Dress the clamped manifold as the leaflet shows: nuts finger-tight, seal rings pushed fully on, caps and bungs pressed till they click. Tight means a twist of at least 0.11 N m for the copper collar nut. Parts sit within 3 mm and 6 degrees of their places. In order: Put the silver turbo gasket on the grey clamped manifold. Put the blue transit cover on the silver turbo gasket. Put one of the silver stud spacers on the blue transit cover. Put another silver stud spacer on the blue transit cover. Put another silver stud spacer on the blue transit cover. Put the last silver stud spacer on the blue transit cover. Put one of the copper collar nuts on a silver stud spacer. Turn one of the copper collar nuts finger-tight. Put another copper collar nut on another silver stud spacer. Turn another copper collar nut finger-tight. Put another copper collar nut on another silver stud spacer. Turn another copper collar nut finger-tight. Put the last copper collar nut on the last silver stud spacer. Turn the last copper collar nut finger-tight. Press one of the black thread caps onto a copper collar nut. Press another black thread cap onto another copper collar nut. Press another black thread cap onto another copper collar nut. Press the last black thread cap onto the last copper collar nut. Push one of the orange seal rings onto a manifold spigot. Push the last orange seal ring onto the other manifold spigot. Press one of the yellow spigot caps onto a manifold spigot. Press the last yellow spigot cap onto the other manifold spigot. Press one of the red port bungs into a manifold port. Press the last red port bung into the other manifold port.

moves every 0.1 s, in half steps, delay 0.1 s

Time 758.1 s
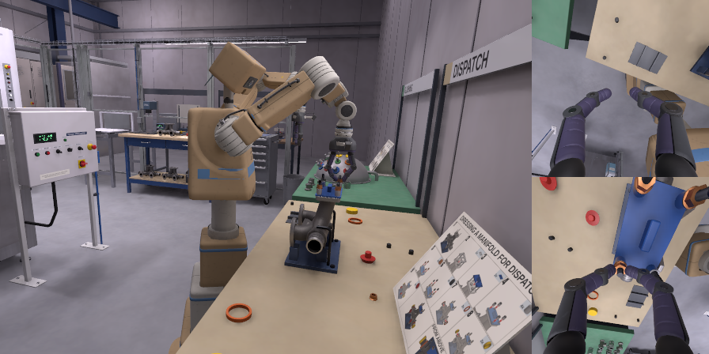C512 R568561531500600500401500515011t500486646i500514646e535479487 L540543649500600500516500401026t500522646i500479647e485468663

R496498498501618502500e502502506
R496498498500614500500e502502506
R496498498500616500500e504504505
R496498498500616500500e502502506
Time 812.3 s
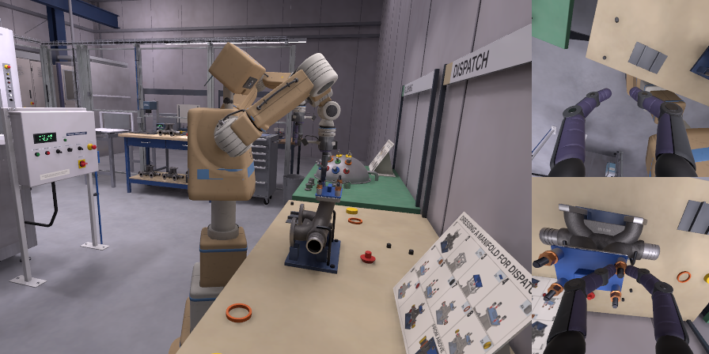C512 R553561534499600500526500597011t500486646i500514646e533478484 L540543649500600500516500401026t500522646i500479647e485469662

R499496498500618500500e500498500
R499496498500608500500t500510496i500486494
R499496498502566499500t500503499i500495498
R499496498502524499500t500499500i500501500
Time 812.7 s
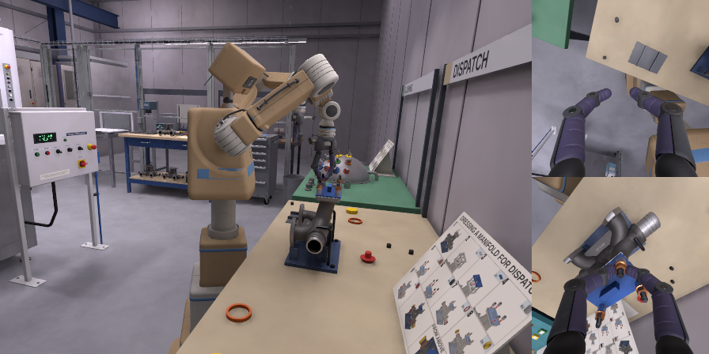C512 R553561534499600500588500548012t500485646i500514646e534478484 L540543650500600500516500401026t500522646i500479647e485468663

Rt500497500i500504500
R497496497t500496499i500505500
hold
Rt500498500
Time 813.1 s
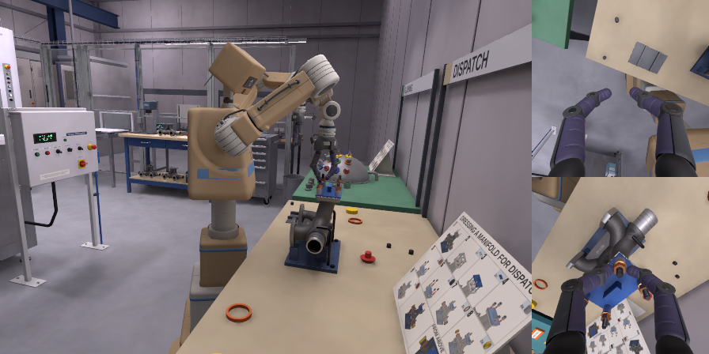C512 R554561534500600501590500544020t500481646i500518646e534479483 L540543650500600500516500401026t500522646i500479647e485469663

Ri500502500
hold
Rt500499500
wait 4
R497500500
hold
hold
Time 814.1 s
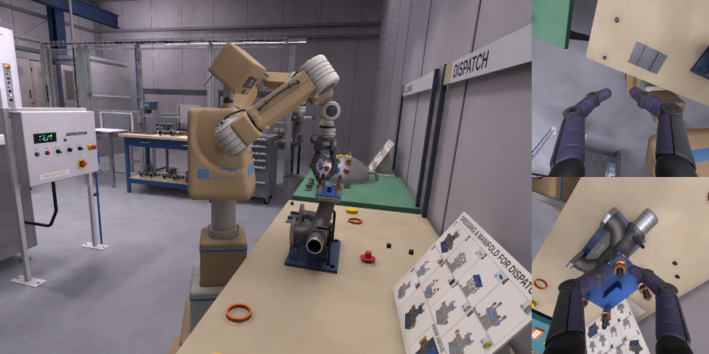C512 R554561534500600501590500544024t500479646i500520646e534479483 L540543649500600500516500401026t500522646i500479647e485469663

hold
R497498497500452500500e492490506
R497498497500404500500
R496496498500386500500
R497496500500384500500
